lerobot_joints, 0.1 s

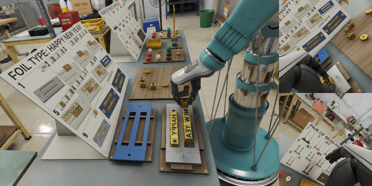R joints 41 8 -35 118 8 -114 38, 464 -89 320, 0 0 -100, 100 0 0, 96, tips 15 -12 123, 21 106 124, 4 106 125. L joints 13 81 -80 119 -23 -49 119, 243 399 48, 0 0 -100, -97 -25 0, 5, tips 15 -33 125, 15 -62 125, 7 -44 66. Torso joints 426. Base. Camera 170 821 379, 38 -73 -56, -92 -38 -13
{"right_j1.pos": 41.4, "right_j2.pos": 7.9, "right_j3.pos": -34.9, "right_j4.pos": 117.7, "right_j5.pos": 8.1, "right_j6.pos": -114.2, "right_j7.pos": 38.3, "right_grip.pos": 100, "right_thumb_x.pos": 15.0, "right_thumb_y.pos": -11.9, "right_thumb_z.pos": 123.1, "right_index_x.pos": 21.2, "right_index_y.pos": 105.6, "right_index_z.pos": 124.3, "right_middle_x.pos": 4.0, "right_middle_y.pos": 106.2, "right_middle_z.pos": 125.3, "left_j1.pos": 12.6, "left_j2.pos": 81.2, "left_j3.pos": -80.3, "left_j4.pos": 119.0, "left_j5.pos": -22.8, "left_j6.pos": -48.7, "left_j7.pos": 118.5, "left_grip.pos": 5, "left_thumb_x.pos": 15.2, "left_thumb_y.pos": -33.5, "left_thumb_z.pos": 124.7, "left_index_x.pos": 15.3, "left_index_y.pos": -62.2, "left_index_z.pos": 125.2, "left_middle_x.pos": 6.9, "left_middle_y.pos": -44.0, "left_middle_z.pos": 65.6, "t1.pos": 426.1, "forward.pos": 0.0, "left.pos": 0.0, "turn_left.pos": 0.0}

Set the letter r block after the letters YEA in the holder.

{"right_j1.pos": 41.4, "right_j2.pos": 7.9, "right_j3.pos": -34.9, "right_j4.pos": 117.7, "right_j5.pos": 8.1, "right_j6.pos": -114.3, "right_j7.pos": 38.3, "right_grip.pos": 100, "right_thumb_x.pos": 15.0, "right_thumb_y.pos": -11.9, "right_thumb_z.pos": 123.1, "right_index_x.pos": 21.2, "right_index_y.pos": 105.6, "right_index_z.pos": 124.3, "right_middle_x.pos": 4.0, "right_middle_y.pos": 106.1, "right_middle_z.pos": 125.3, "left_j1.pos": 11.7, "left_j2.pos": 82.7, "left_j3.pos": -80.3, "left_j4.pos": 118.4, "left_j5.pos": -24.5, "left_j6.pos": -47.3, "left_j7.pos": 121.0, "left_grip.pos": 0, "left_thumb_x.pos": 16.0, "left_thumb_y.pos": -40.9, "left_thumb_z.pos": 122.8, "left_index_x.pos": 16.3, "left_index_y.pos": -55.4, "left_index_z.pos": 123.3, "left_middle_x.pos": 6.8, "left_middle_y.pos": -44.0, "left_middle_z.pos": 65.4, "t1.pos": 426.1, "forward.pos": -0.2, "left.pos": -0.1, "turn_left.pos": 0.0}
